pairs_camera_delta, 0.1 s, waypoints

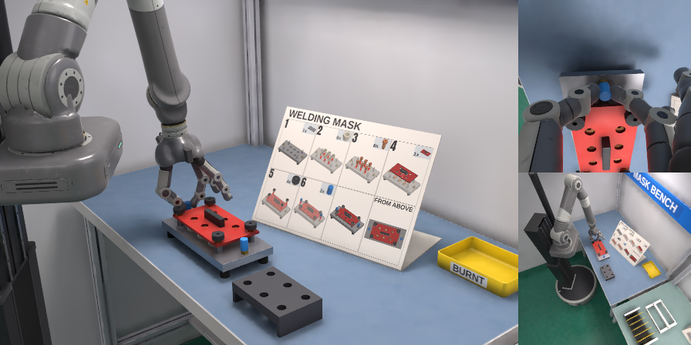R -175 71 1536, 11 92 38, 84 -29 45, 9, tips 0 -17 175, 30 97 176, 0 15 177, -30 95 176. Base. Camera 685, -3 -93 -36

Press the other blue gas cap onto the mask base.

position x=+0 y=+8 z=+3 grip=-9 thumb thumb_x=+0 thumb_y=+25 thumb_z=-13 index index_x=+0 index_y=+0 index_z=+0 middle middle_x=+0 middle_y=-40 middle_z=-23 ring ring_x=+0 ring_y=+0 ring_z=+0 | base forward=+0 left=+0 turn_left=+0.0
